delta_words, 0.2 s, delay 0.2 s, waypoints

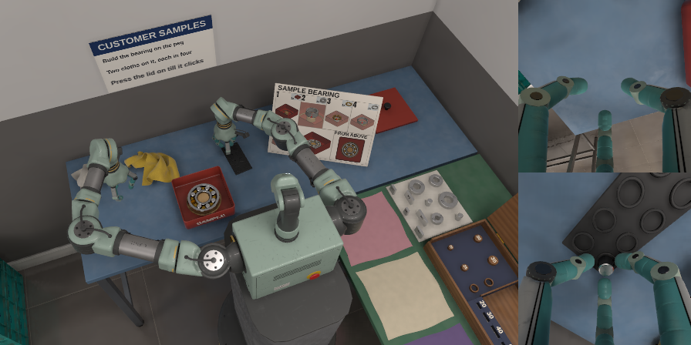R -127 1529 1105, 0 100 1, -75 1 -66, 28, tips 0 -22 147, 20 11 147, -19 11 146. L -484 1394 815, 0 100 0, 89 0 46, 45, tips 0 30 147, 27 -15 146, -26 -15 147. Base. Camera 1560, 0 84 54, 100 -1 0

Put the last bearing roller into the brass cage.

R down 4 tipaway 0 close 1t500501499i498500499m500500500 L left 1 close 1t500500500i500500500m500500500 B500500500
